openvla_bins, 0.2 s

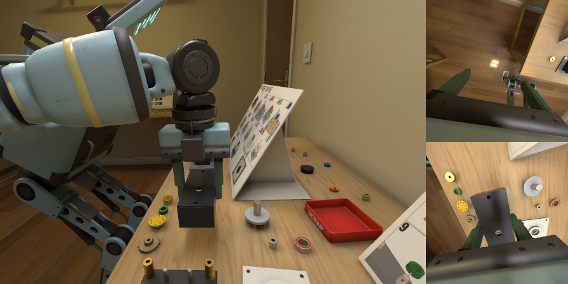R -23 89 361, 5 95 31, 100 -3 -7, 55. L -61 -294 1087, 4 95 30, -5 31 -95, 110. Base. Camera 297, -5 -95 -30

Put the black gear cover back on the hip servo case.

127 108 130 128 128 128 106 128 128 128 128 128 128 255 128 128 128
